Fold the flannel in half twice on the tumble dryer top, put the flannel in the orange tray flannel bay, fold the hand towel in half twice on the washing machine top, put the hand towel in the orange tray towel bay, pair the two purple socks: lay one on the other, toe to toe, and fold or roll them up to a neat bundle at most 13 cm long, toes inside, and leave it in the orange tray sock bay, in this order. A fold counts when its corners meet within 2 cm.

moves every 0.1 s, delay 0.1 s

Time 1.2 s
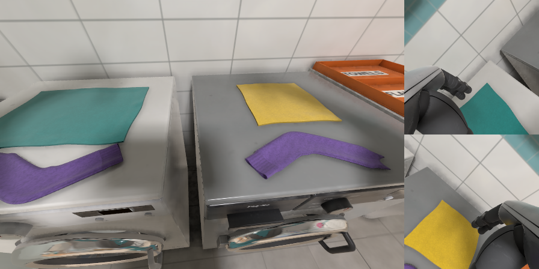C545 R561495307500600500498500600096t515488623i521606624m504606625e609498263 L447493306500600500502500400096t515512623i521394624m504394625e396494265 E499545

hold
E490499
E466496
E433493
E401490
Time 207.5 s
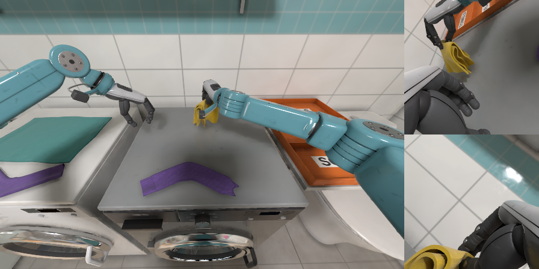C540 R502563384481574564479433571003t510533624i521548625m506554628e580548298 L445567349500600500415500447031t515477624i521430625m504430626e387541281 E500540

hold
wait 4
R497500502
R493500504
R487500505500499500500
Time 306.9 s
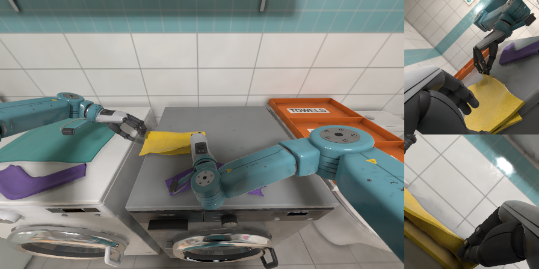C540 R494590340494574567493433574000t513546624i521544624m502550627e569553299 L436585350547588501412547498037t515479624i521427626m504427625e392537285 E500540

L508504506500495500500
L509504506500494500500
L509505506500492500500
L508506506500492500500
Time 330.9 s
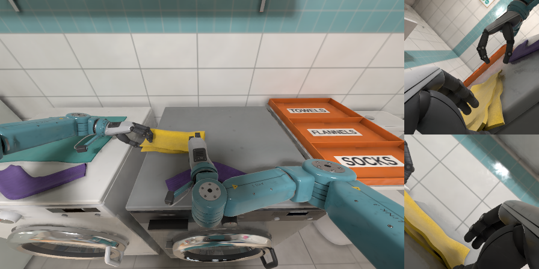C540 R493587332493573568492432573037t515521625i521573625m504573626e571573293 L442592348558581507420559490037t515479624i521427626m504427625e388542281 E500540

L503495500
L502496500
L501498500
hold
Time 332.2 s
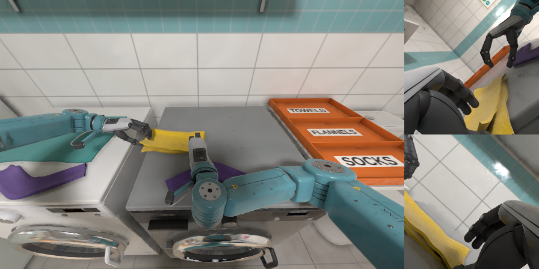C540 R493587332493573568492432573037t515521625i521573625m504573626e571573293 L441589348558581507420559491037t515479624i521427626m504427625e387540281 E500540

hold
L499501500t500495500i500506500m500505500
L498502500
L497502500t500495500i500506500m500505500
L497502500t500496500i500506500m500505500
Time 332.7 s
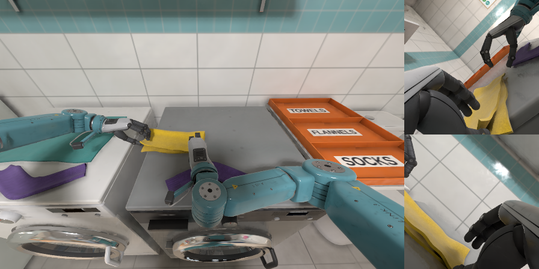C540 R493587332493573568492432573037t515521625i521573625m504573626e571573293 L440589348558581507420559491028t515475624i521433626m504432625e387541281 E500540

L497502500t500496500i500506500m500505500
L498502500t500496500i500506500m500505500
L499501500t500496500i500507500m500505500
Lt500496500i500507500m500505500
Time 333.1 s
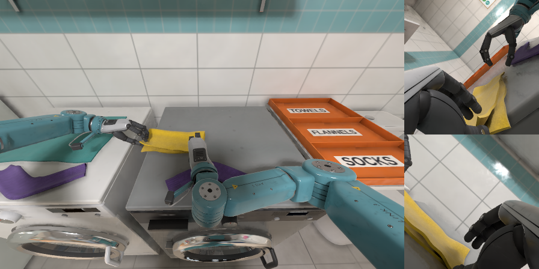C540 R493587332493573568492432573037t515521625i521573625m504573626e571573293 L439590348558581507420559490017t515471624i521440626m504438625e387541281 E500540

Lt500496500i500507500m500505500
Lt500496500i500507499m500505500
Lt500496500i500507499m500505500
Lt500495500i500507499m500505500
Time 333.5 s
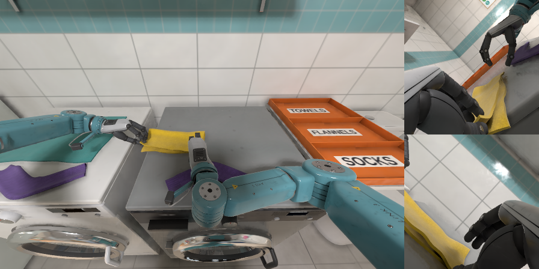C540 R493587332493573568492432573037t515521625i521573625m504573626e571573293 L439590348558581507420559491005t516466624i521448626m504444626e387541281 E500540

Lt500495500m500505500
Lt500494500i500505499m500506500
Lt499496499i500502499m500506499
Lm500504499
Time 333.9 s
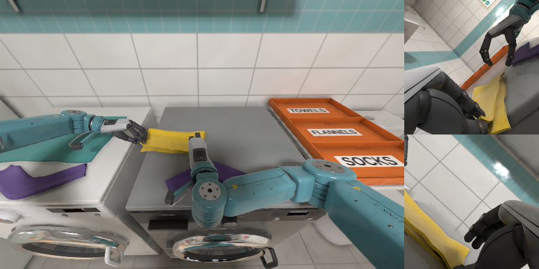C540 R493587332493573568492432573037t515521625i521573625m504573626e571573293 L439590348558581507420559491001t516465626i522449626m504449626e387541281 E500540

Lt501483495i498512496m501505497
Lt502472489i497520492m501508495
R499500500t501498500i500501500m500501500 Lt504463482i497526487m501511493
R495499502t501495500i500505500m500504500 L500499501
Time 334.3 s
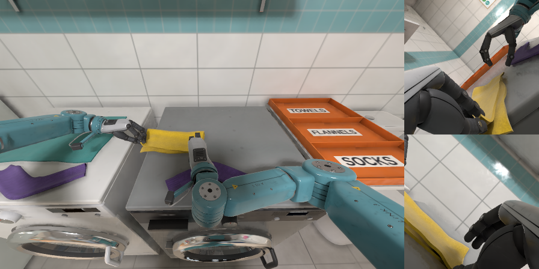C540 R493587332493573568492432573037t515521625i521573625m504573626e570573293 L439590348558581507420559491000t515463625i522450626m504451625e387541281 E500540

R490498504 L501496501
R482497506e483495504 L502493501
R476496507 L502491500
R473497507m500501500 L502490500
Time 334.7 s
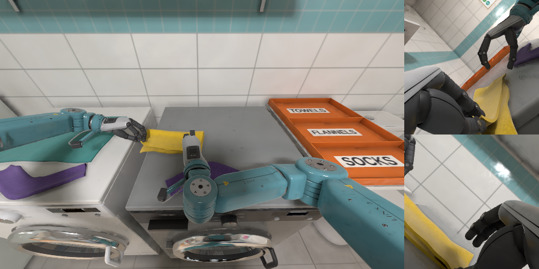C540 R486586334493573568492432573046t515517625i521578625m504577626e563572294 L440587349558581507420559491000t515462625i521450626m504451625e387540281 E500540

R473499507 L502490501500498500500
R472500507 L503489502501496500500
R471500506e472497500 L504489501501494500500
R471502506 L505489502500493500500
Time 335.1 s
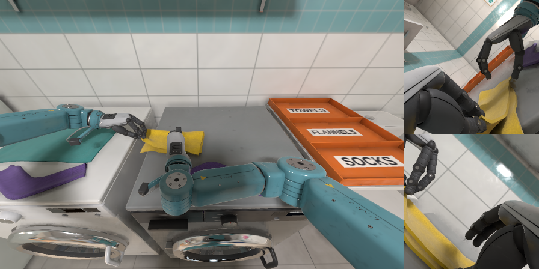C540 R474585337493573568493432573046t515516625i521578625m504578626e552572294 L442583349558581510420559487000t515462625i521450626m504451625e385537278 E500540

R473503506 L504490502500493500500
R479503505 L504492502500494500500
R485502503 L503495500500496500500
R492501501 L502497500500498500500
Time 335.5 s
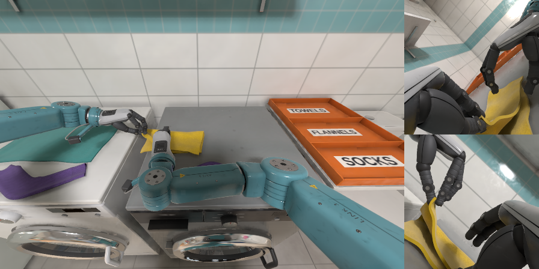C540 R464586339493573568492432573046t515516625i521578625m504578626e543571293 L443579350557581515422559480000t515462625i521450626m504451625e382535276 E500540

hold
hold
hold
L504495505500497501500
L508490510499493503500
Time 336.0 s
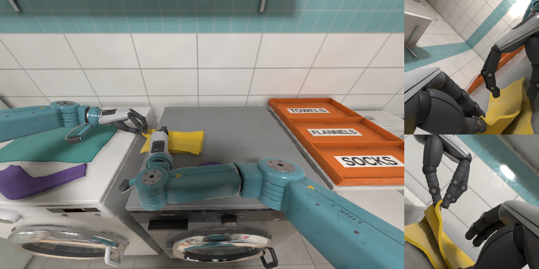C540 R464587339493573568492432573046t515516625i521578625m504578626e543571293 L444578351556581516422558478000t515462625i521450626m504451625e382534275 E500540

L510488512499492503500
L509488512499492503500
L509487512499492503500
L509487511499493503500
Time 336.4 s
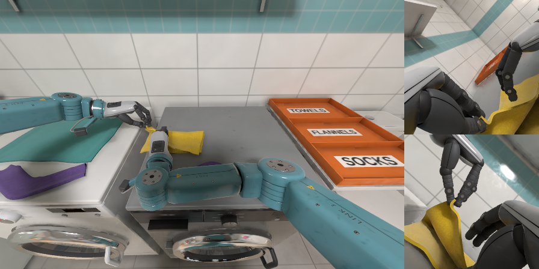C540 R464587339493573568492432573046t515516625i521578625m504578626e543572293 L448573356550584521422554468000t515462625i521450626m504451625e383529276 E500540

L505492507500495502500
hold
hold
L500500500
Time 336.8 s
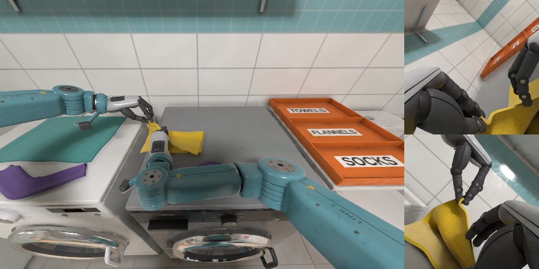C540 R464587339493573568492432573046t515516625i521578625m504578626e543572293 L449571358548585523423553465000t515462625i521450626m504451625e384527276 E500540

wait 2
R503500501t500498500i500502500m500502500
R506500502t500494500i500505500m500505500e506497502
R510499504
R513498506501501500500
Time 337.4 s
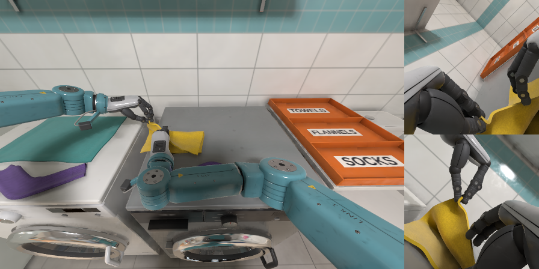C540 R465587340493573568493432573052t515513625i521581625m504581626e545571293 L449571358548585523423553465000t515462625i521450626m504451625e384527276 E500540

R512498510
R508499513
R505499515
R503500516
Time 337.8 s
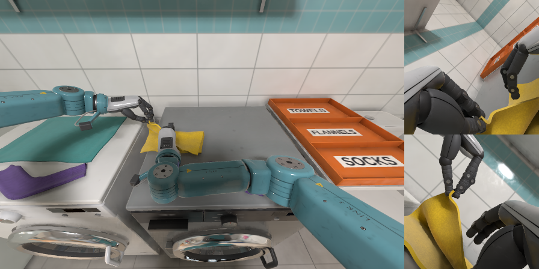C540 R470586344493573568493431572057t515510625i521583625m504583626e548571294 L449571358548585523423553465000t515462625i521450626m504451625e384527276 E500540

R502501516e503495503
R501501515
R501501512
R500500508
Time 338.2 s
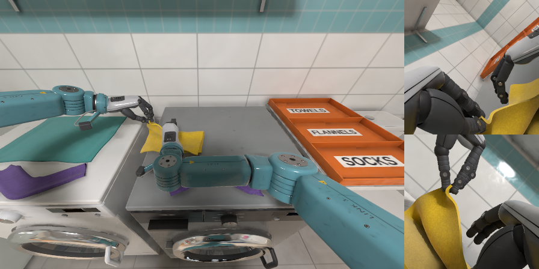C540 R470586351494573568493431572057t515510625i521583625m504583626e549569295 L449571358548585523423553465000t515462625i521450626m504451625e384527276 E500540

R499500504
hold
R500500500
hold
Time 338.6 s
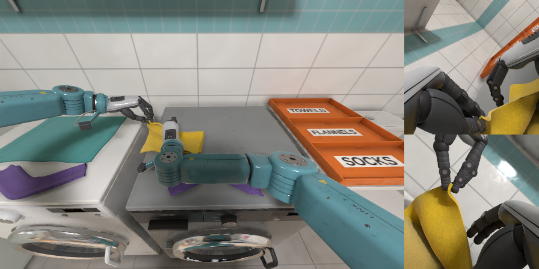C540 R470586352493573568493431572057t515510625i521583625m504583626e549569295 L449571358548585523423553465000t515462625i521450626m504451625e384527276 E500540

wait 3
R501500500 L500501499
R503500499 L500501498
R505501498 L499502496499501500500
R507501497499499500500 L499503494
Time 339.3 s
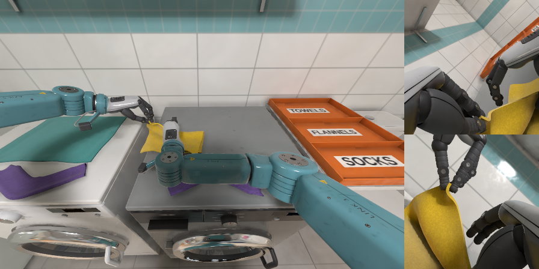C540 R471586352494573568493431572057t515510625i521583625m504583626e550569295 L449572358548585523423553465000t515462625i521450626m504451625e384527276 E500540

R509501496 L498504493
R510500496 L498504493
R509499495 L498504494
R509499495 L498504494
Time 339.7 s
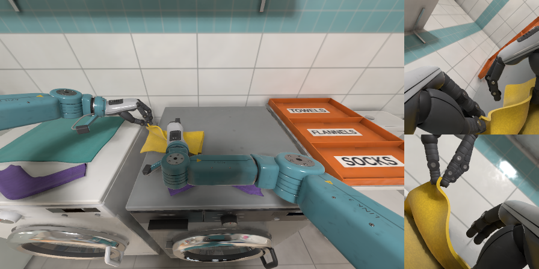C540 R475586350493573568492432573057t515510625i521583625m504583626e554570295 L448573355548585522423553465000t515462625i521450626m504451625e382528274 E500540

R509500495 L498504494
R510500496e510498500 L498504495
R509500496 L498503496
R509500496 L498503496
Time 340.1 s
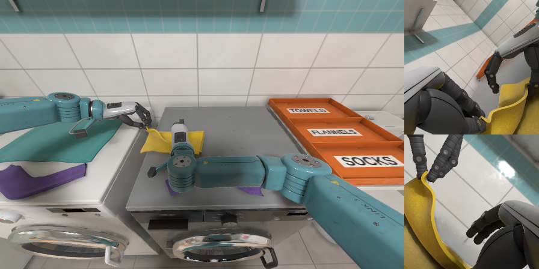C540 R479586348493573568493432573057t515510625i521583625m504583626e558570295 L447575353548585522423553465000t515462625i521450626m504451625e380529272 E500540

R509501496 L498504495
R510501496 L498505495
R509501496 L498504495
R507500497 L499503496
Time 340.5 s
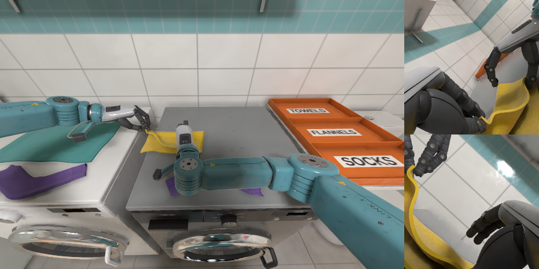C540 R483587347493573568493432573057t515510625i521583625m504583626e562571295 L446577351548585522423553465000t515462625i521450626m504451625e379530271 E500540

R506500498 L499502497
R505500499 L499502498
hold
hold
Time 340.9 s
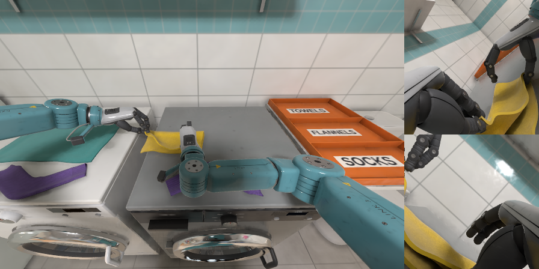C540 R485587346493573568493432573057t515510625i521583625m504583626e564571295 L446578350548585522423553465000t515462625i521450626m504451625e378530270 E500540

hold
R501500500
R503500500
R505500500
R507500500
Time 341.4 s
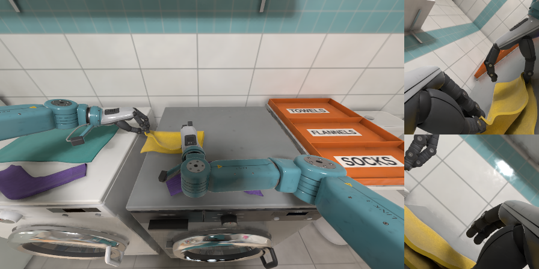C540 R486587346493573568492432573057t515510625i521583625m504583626e565571295 L446578350548585522423553465000t515462625i521450626m504451625e378530270 E500540

R508500500e507497501
R508499500
R508499500
R508500501
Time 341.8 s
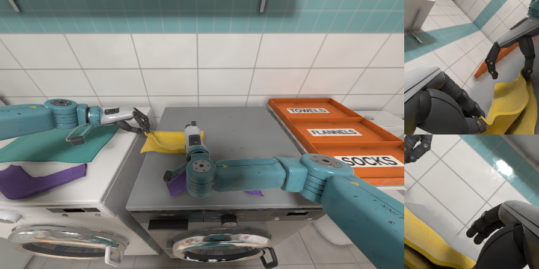C540 R490586346493573568493432573057t515510625i521583625m504583626e569570295 L446578349548585522423553465000t515462625i521450626m504451625e378530270 E500540

R507500501
R505500500
hold
hold
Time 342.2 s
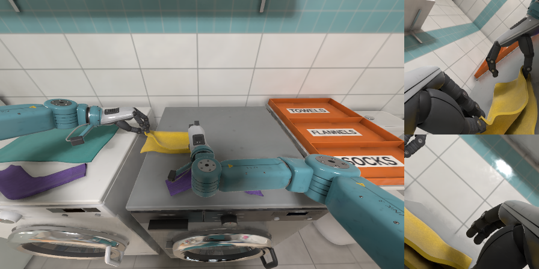C540 R492586346493573568492432573057t515510625i521583625m504583626e571570294 L446578349548585522423553465000t515462625i521450626m504451625e378530270 E500540

hold
R501500501500501500500
R503500501
R504500501
R506500501
R507500501
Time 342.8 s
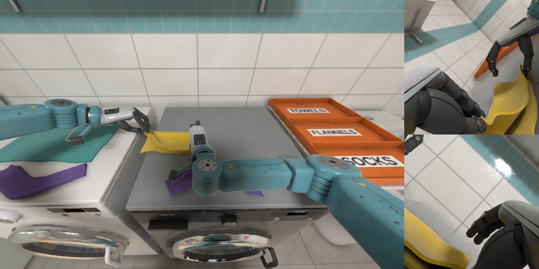C540 R493586346493573568493432573057t515510625i521583625m504583626e572570294 L446578349548585522423553465000t515462625i521450626m504451625e378530270 E500540

R508500500
R509500500
R509500500
R509501500e509497499
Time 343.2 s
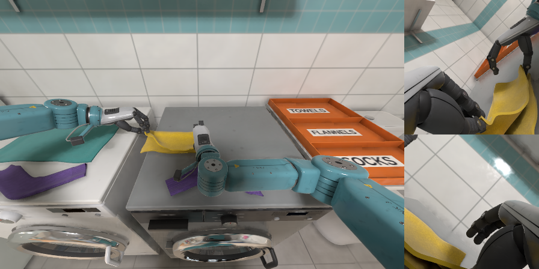C540 R497586346493573568493432573057t515510625i521583625m504583626e576570293 L446578349548585522423553465000t515462625i521450626m504451625e378530270 E500540

R509500500
R510500500
R509500500
R509500500
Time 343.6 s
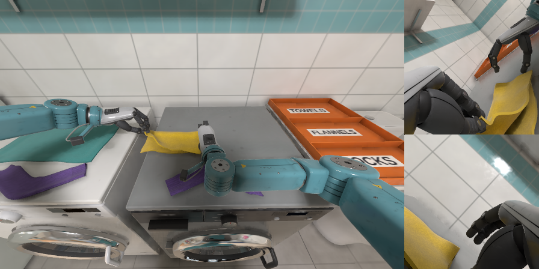C540 R501586346493573568493432573057t515510625i521583625m504583626e580569292 L446578349548585522423553465000t515462625i521450626m504451625e378530270 E500540

R508499499
R508499499
R507499499
R505499499
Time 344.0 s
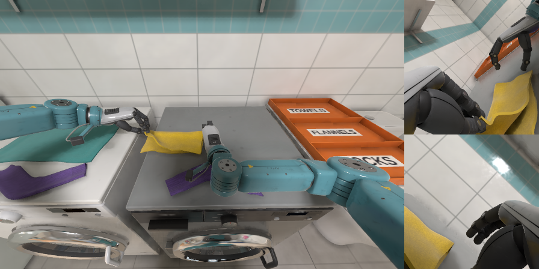C540 R504586346493573568493432573057t515510625i521583625m504583626e583569291 L446578349548585522423553465000t515462625i521450626m504451625e378530270 E500540

R503500499
hold
hold
hold
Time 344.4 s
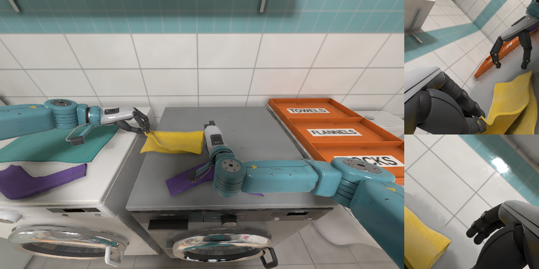C540 R505586346493573568493432573057t515510625i521583625m504583626e584569291 L446578349548585522423553465000t515462625i521450626m504451625e378530270 E500540

L499502498
L498506497
L496510496
L495513495e498503498
L494514494
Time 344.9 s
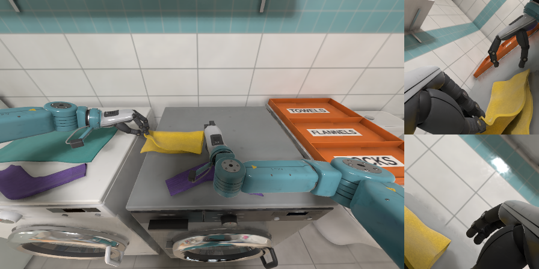C540 R505586346493573568493432573057t515510625i521583625m504583626e584569291 L445581348548585522423553465000t515462625i521450626m504451625e377531269 E500540

L494513494
L494514494
L495514495
L495515495
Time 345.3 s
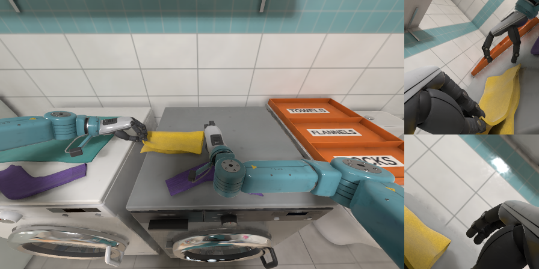C540 R505586346493573568493432573057t515510625i521583625m504583626e584569291 L442587346548585522423553465000t515462625i521450626m504451625e376534267 E500540

L494514495
L496511496
L498508498
L499504499
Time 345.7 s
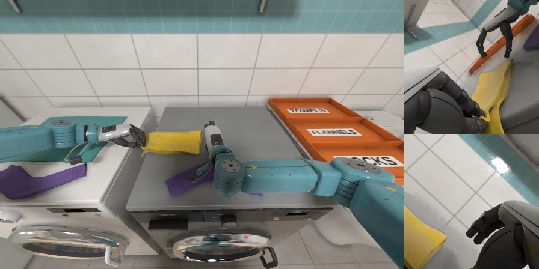C540 R505586346493573568493432573057t515510625i521583625m504583626e584569291 L441592344548585522423553465000t515462625i521450626m504451625e375537266 E500540

hold
hold
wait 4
R500499500
R500497501
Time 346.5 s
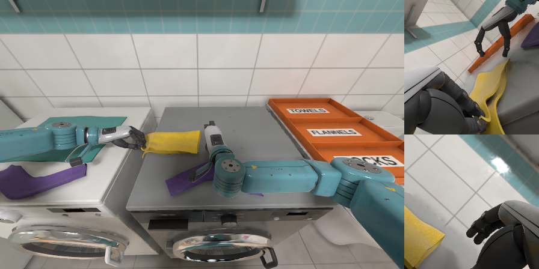C540 R505586346493573568493432573057t515510625i521583625m504583626e584569291 L440592344548585522423553465000t515462625i521450626m504451625e375537266 E500540

R499494502501500500500
R495491505
R492490508e493492506
R488492511499499500500
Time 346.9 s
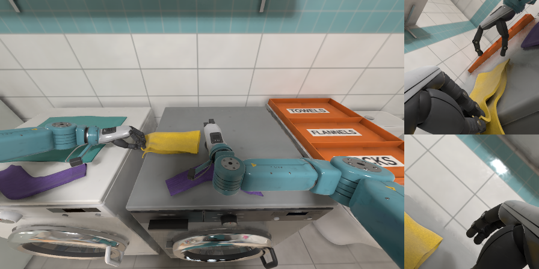C540 R504583347493573568493431572057t515510625i521583625m504583626e582567292 L440592344548585522423553465000t515462625i521450626m504451625e375537266 E500540

R485496514499497500500
R483499515498497500500
R483500515498497500500
R483500514498497500500 L500500500500500499500
